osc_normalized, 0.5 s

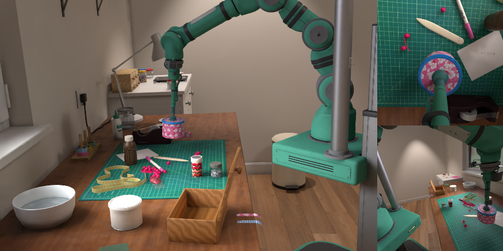R 552 337 136, 6 5 -100, 53 84 7, 0. Camera -751 1371 535, 74 -63 -25, -66 -75 -5

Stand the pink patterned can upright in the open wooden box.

[-0.430, 0.292, 0.361, 0.280, -0.345, 0.219, 1.00]
